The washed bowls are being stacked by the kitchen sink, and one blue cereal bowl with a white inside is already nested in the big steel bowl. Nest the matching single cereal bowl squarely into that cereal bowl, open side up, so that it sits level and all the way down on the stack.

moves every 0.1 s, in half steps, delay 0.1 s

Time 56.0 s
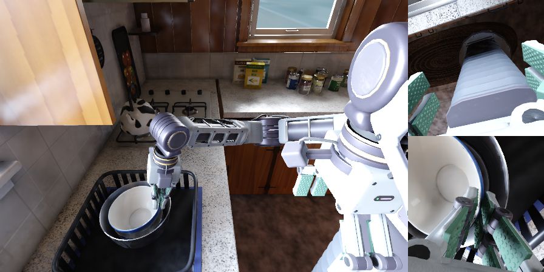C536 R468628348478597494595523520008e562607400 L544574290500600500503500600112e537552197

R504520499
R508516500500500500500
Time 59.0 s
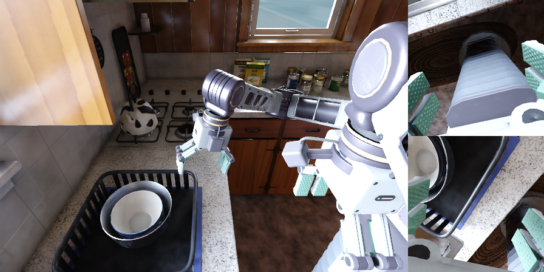C536 R499604354477597495595523520112e577590422 L544574290500600500503500600112e537553197

hold
hold
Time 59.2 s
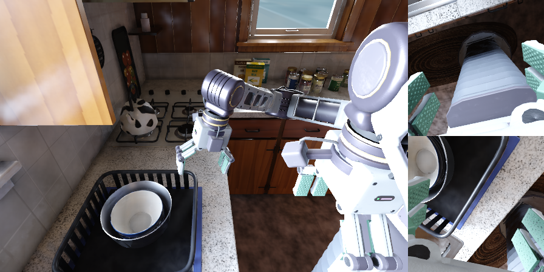C536 R499604354478597494595523520112e577590422 L544574290500600500503500600112e537553197

hold
hold
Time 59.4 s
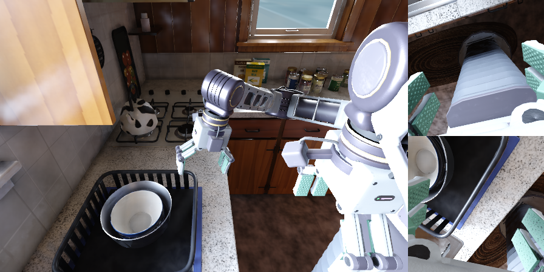C536 R499604354478597494595523520112e577590422 L544574290500600500503500600112e537553197

hold
hold
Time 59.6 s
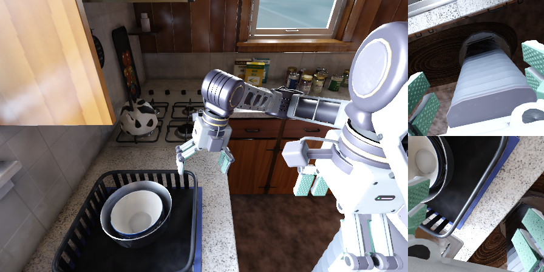C536 R499604354478597494595523520112e577590422 L544574290500600500503500600112e537553197

hold
hold
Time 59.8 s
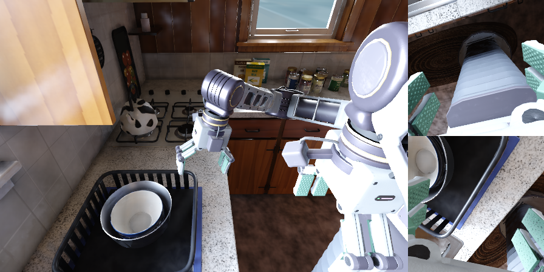C536 R499604354478597494595523520112e577590422 L544574290500600500504500600112e537553197

done
